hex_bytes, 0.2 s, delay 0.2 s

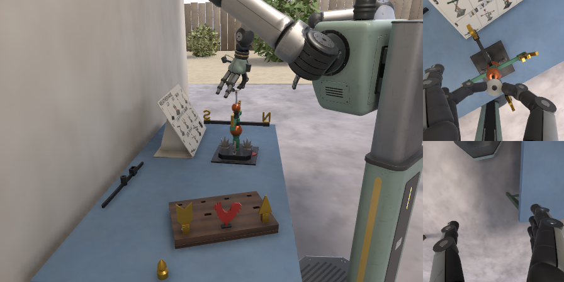R 488 336 1610, 0 100 0, -99 0 16, 126, tips 0 -75 145, 23 74 147, 0 74 147, -23 74 147. L 98 303 1375, -15 98 13, 69 0 73, 22, tips 0 23 129, 23 -90 139, 0 -17 130, -23 -90 139. Base. Camera 609, -1 36 93, 100 2 0

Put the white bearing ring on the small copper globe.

8008008008008008000008008008008008008008008008008008008007F080483B800800800F1B800800800800800800800800800800800800800800800
